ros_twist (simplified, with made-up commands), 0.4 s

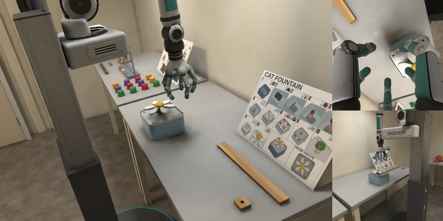R 375 -39 225, 0 0 -100, 0 100 0, 86, tips 0 -51 147, 48 -15 147, 30 41 147, -30 41 147, -48 -15 147. Base. Camera -122 -983 686, 36 82 -45, 87 -46 -14

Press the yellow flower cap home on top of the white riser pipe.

twist: {linear: {x: 0.010, y: -0.159, z: 0.021}, angular: {x: 0.00, y: 0.00, z: 0.00}}
gripper: {position: 0.120}
thumb: {thumb_x: 0.000, thumb_y: -0.035, thumb_z: 0.000}
index: {index_x: 0.033, index_y: -0.013, index_z: 0.000}
middle: {middle_x: 0.021, middle_y: 0.030, middle_z: 0.000}
ring: {ring_x: -0.021, ring_y: 0.027, ring_z: 0.000}
little: {little_x: -0.033, little_y: -0.013, little_z: 0.000}
cmd_vel: {linear: {x: 0.000, y: 0.000}, angular: {z: 0.000}}
